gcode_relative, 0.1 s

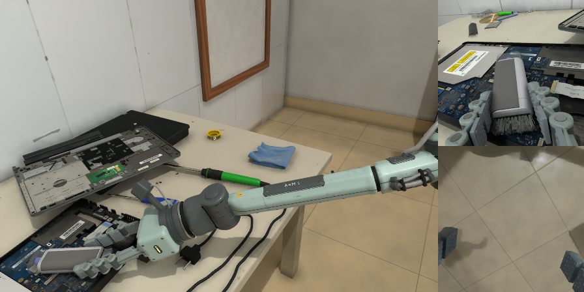R 548 90 189, 0 0 -100, 0 100 0, 116. L 255 1084 37, 11 93 -36, 99 -12 0, 43. Camera -154 906 465, 85 -12 -50, -17 -98 -5

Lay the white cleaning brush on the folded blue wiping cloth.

T2 G91 G1 X0.0 Y0.0 Z0.0 A0.0 B0.0 C0.0 S34.1
